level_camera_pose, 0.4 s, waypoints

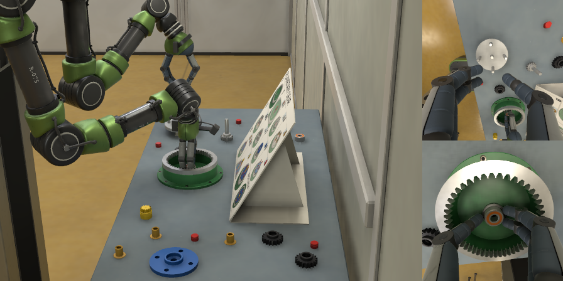R -75 822 1744, 0 100 0, -16 0 -99, 32, tips 0 -25 146, 12 25 146, -12 23 145. L -108 678 2055, 0 100 0, 97 0 -25, 32, tips 0 25 145, 12 -24 146, -12 -24 146. Base. Camera 852, -1 39 92, 100 2 0
R481706686500600500484500401032t500500500i500500500m500500500 L473670764500600500597500475032t500500500i500500500m500500500 B500500500

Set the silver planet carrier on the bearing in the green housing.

R481706686500600500483500402036t500498500m500503501 L473670764499600501597501474032
